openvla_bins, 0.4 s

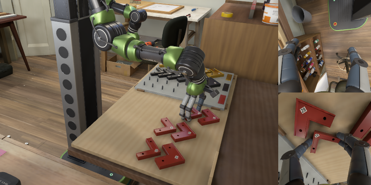R 202 76 916, -4 88 47, -69 32 -65, 65, tips 0 -41 146, 12 39 147, -12 44 147. L -22 -218 1452, 16 94 29, -77 -7 63, 126, tips 0 75 145, 12 -74 147, -12 -74 147. Base. Camera 1420, 3 -88 -48

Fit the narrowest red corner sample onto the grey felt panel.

124 103 124 128 128 128 100 128 128 128 128 128 128 128 126 128 128 128 128 128 128 128 255 128 128 128 128 128 128 128 128 128 128 128 128
